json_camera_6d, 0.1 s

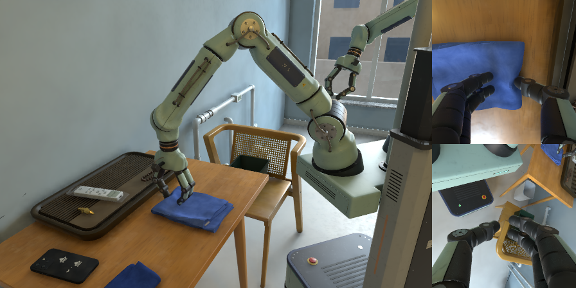R 535 -224 1418, -40 91 12, -92 -40 2, 16, tips 0 -19 176, 15 19 178, -15 19 178. L -143 175 1081, 4 91 41, -89 -16 43, 41, tips 0 32 176, 15 -31 178, -15 -31 178. Camera 1384, -4 -91 -41
{"right": {"position": [0.535, -0.224, 1.418], "rotation": [-0.068, 0.096, -0.993, -0.916, -0.401, 0.024], "gripper": 0.016, "thumb": [0.000, -0.019, 0.176], "index": [0.015, 0.019, 0.178], "middle": [-0.015, 0.019, 0.178]}, "left": {"position": [-0.143, 0.175, 1.081], "rotation": [-0.456, 0.376, -0.807, -0.889, -0.156, 0.429], "gripper": 0.041, "thumb": [0.000, 0.032, 0.176], "index": [0.015, -0.031, 0.178], "middle": [-0.015, -0.031, 0.178]}}

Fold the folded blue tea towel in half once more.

{"right": {"position": [0.535, -0.225, 1.418], "rotation": [-0.068, 0.096, -0.993, -0.916, -0.401, 0.024], "gripper": 0.015, "thumb": [0.000, -0.019, 0.176], "index": [0.015, 0.018, 0.178], "middle": [-0.015, 0.019, 0.178]}, "left": {"position": [-0.142, 0.158, 1.073], "rotation": [-0.460, 0.376, -0.805, -0.887, -0.158, 0.433], "gripper": 0.036, "thumb": [0.000, 0.031, 0.176], "index": [0.015, -0.029, 0.178], "middle": [-0.015, -0.029, 0.178]}}
